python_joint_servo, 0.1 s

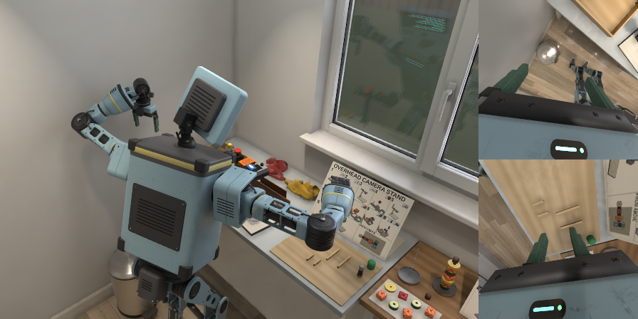R joints 108 104 -91 113 89 -86 -54, 305 -559 200, -1 0 -100, 90 -44 -1, 43. L joints 160 82 -106 119 -68 114 -139, 333 420 405, 0 1 -100, 1 -100 -1, 110. Torso joints 451. Base. Camera -996 -820 1370, 73 40 -55, 48 -88 0
right.servo_j([1.877, 1.807, -1.581, 1.977, 1.562, -1.508, -0.945])
right.gripper.move(0.043)
left.servo_j([2.786, 1.432, -1.859, 2.077, -1.195, 1.993, -2.428])
left.gripper.move(0.110)
torso.move(0.451)
base.move(0.000, 0.000, 0.000)

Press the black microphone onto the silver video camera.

right.servo_j([1.831, 1.826, -1.614, 1.848, 1.556, -1.429, -1.092])
